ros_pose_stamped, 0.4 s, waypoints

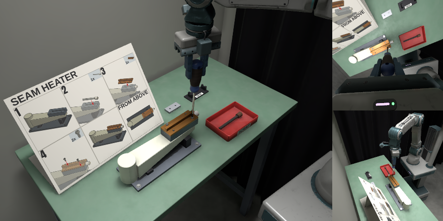R 452 259 278, 0 0 -100, -22 -98 0, 31. Camera -62 712 730, 62 -43 -66, -57 -82 -1
pose: {position: {x: 0.4523, y: 0.2594, z: 0.2779}, orientation: {x: -0.994, y: 0.111, z: 0.000, w: 0.001}}
gripper: {position: 0.0312}

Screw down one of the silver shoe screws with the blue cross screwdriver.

pose: {position: {x: 0.4532, y: 0.2595, z: 0.2786}, orientation: {x: -0.929, y: -0.369, z: 0.000, w: 0.001}}
gripper: {position: 0.0214}
